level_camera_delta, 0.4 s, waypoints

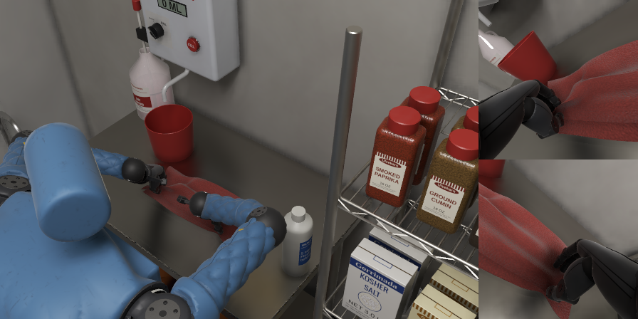R -87 1198 1005, 0 100 0, 63 0 77, 38, tips 17 17 124, 26 71 125, 6 73 125, -15 72 121. L -317 1199 1160, 0 100 0, -17 0 -98, 2, tips 19 -45 117, 25 -62 122, 6 -64 122, -14 -67 121. Camera 2116, -3 68 73, 100 4 0

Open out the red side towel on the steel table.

R500504499500500500465t501523495i499487497m500492498r500492500 L500500501500500500510t498510505i500499502m500501501r500506500
